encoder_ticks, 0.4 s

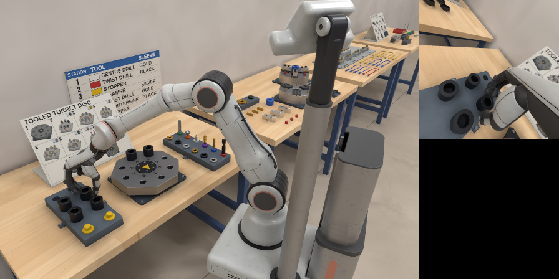R joints -9 25 98 3 25 -19, 727 139 70, -1 -1 -100, 97 25 -1, 54, tips 21 29 176, 34 104 178, 9 104 178, -14 57 94, -30 55 85. Torso joints 449. Base. Camera -132 803 855, 39 -78 -50, -89 -45 1
1946,2333,3160,2079,2328,1829,54,21,29,176,34,104,178,9,104,178,-14,57,94,-30,55,85,449,0,0,2048

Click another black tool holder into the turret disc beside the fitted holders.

1946,2341,3169,2091,2306,1828,53,21,30,176,34,103,178,9,103,178,-14,57,93,-30,55,84,449,0,0,2048
